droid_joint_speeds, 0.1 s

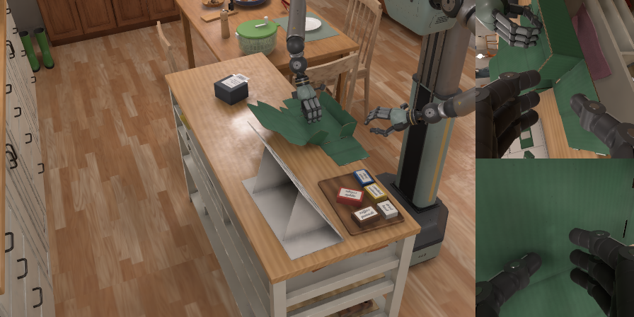R joints 76 29 -119 89 -29 5 55, 488 -32 29, -2 50 -87, -5 86 50, 28, tips 0 -22 144, 23 23 147, 0 23 147, -23 23 147. L joints 2 74 -80 121 30 4 35, 336 187 90, 64 -64 -43, -30 30 -91, 30, tips 0 25 145, 23 -23 146, 0 -23 146, -23 -23 146. Torso joints 923. Base. Camera 1317 1542 1259, -23 -74 -63, -93 35 -7

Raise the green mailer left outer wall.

[0.00, 0.00, 0.00, 0.00, 0.00, 0.00, 0.00, 0.60, 0.000, 0.000, 0.000, 0.000, 0.000, 0.000, 0.000, 0.000, 0.000, 0.000, 0.000, 0.000, 0.00, 0.00, 0.00, 0.00, 0.00, 0.00, 0.00, 0.76, 0.000, 0.000, 0.000, 0.000, 0.000, 0.000, 0.000, 0.000, 0.000, 0.000, 0.000, 0.000, 0.000, 0.000, 0.000, 0.00]
